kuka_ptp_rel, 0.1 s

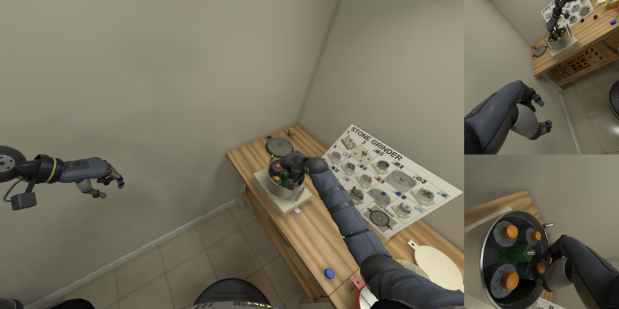R joints 17 24 -18 89 18 -54 -26, 609 -281 144, 27 -36 -89, 82 57 1, 8, tips 16 30 124, 15 62 125, 7 45 64, -10 43 57, -22 42 52. L joints 42 99 -57 121 112 -42 -39, 389 360 332, 0 -1 -100, -64 76 -1, 19, tips 15 -23 124, 15 -71 125, 6 -43 74, -10 -41 66, -21 -39 60. Torso joints 880. Base. Head 0 49. Camera 128 0 789, 66 0 -75, 0 -100 0

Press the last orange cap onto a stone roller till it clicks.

R: PTP_REL {A1 0.30, A2 0.38, A3 0.37, A4 -0.40, A5 2.33, A6 -0.22, A7 -0.48}
R: GRIP(0.0)
R: SET_middle({middle_x 0.0, middle_y -0.1, middle_z 1.6})
R: SET_ring({ring_x 0.0, ring_y -0.7, ring_z 1.0})
R: SET_little({little_x -0.2, little_y -0.7, little_z 1.0})
L: PTP_REL {A1 0.00, A2 0.04, A3 -0.01, A4 0.05, A5 0.00, A6 0.03, A7 0.00}
L: GRIP(18.4)
